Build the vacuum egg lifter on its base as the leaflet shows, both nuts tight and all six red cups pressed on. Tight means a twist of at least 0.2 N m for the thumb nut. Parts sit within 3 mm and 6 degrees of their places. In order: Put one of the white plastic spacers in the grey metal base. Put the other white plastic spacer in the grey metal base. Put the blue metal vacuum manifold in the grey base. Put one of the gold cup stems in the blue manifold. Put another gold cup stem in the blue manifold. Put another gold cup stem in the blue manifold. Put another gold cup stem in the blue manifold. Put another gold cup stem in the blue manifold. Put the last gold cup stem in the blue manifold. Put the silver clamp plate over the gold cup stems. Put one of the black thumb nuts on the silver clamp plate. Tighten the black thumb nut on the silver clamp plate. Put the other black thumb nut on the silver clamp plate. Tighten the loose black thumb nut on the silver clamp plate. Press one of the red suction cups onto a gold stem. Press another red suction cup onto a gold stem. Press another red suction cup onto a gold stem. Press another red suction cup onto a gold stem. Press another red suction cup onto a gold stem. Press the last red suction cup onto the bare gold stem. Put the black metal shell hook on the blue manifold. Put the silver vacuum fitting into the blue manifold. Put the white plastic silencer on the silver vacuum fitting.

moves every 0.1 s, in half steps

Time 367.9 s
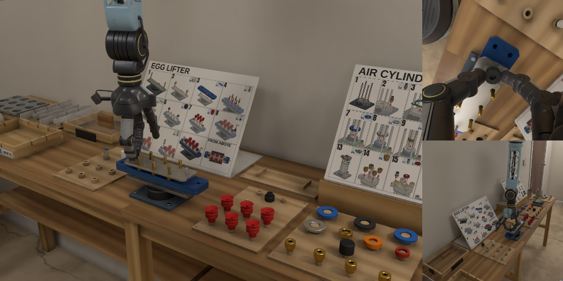C521 R449621546500600500519500598019t500478675i530608669m500521677r470608669e442437529

R500498500500544500500i500492505r500492505
R500500500500548500500i500492505r500492505
R500500500500550500500r500491504
R500498500500550500500
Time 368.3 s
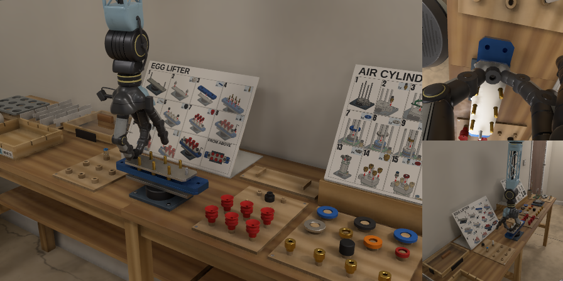C521 R449621546500600500553500585019t500478675i530600675m500521677r470598675e441437529

R500498500500550500500r500495502
R500498500500550500500
R500498500500548500500
R500498500500546500500
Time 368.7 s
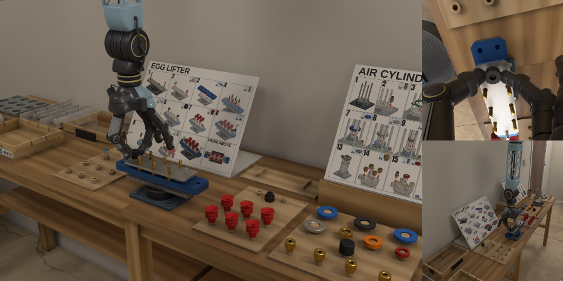C521 R449621546500600500580500560019t500478675i530599675m500521677r470595676e440437530

R500498500500544500500
R500498500500538500500
R500498500500530500500
R500498500500522500500
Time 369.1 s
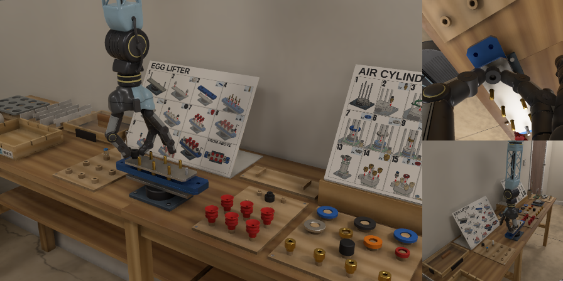C521 R449621546500600500593500538019t500478675i530599675m500521677r470595676e439437530

R501500499500514500500
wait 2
Rt500508497m500488496
Rt500503499m500496499
R500498500t500499500m500501500
hold
Rt500499500m500501500
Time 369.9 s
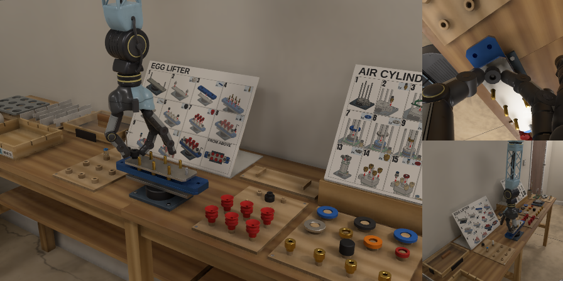C521 R449621546500600500594500534024t500476676i530599675m500523678r470595676e439437530

hold
Rt500497500m500503500
Rt500496500
Ri500502499r500502499
Ri500513492r500515492
Ri500519488m500501500r500520489
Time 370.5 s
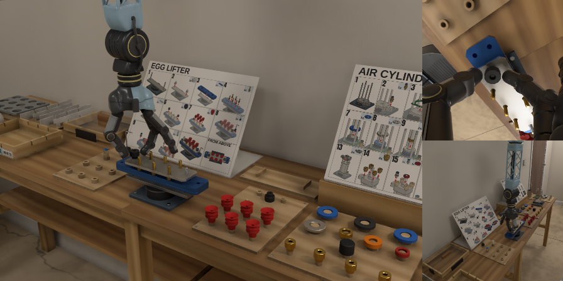C521 R449621546500600500594500534030t500472676i530607671m500525678r470603672e439437530

R500500500500490500500t500499500i500518487m500501500r500520488
R500500500500476500500i500511491m500501500r500515489
R500500500500458500500i500507494r500510492
R500500500500444500500i500505496
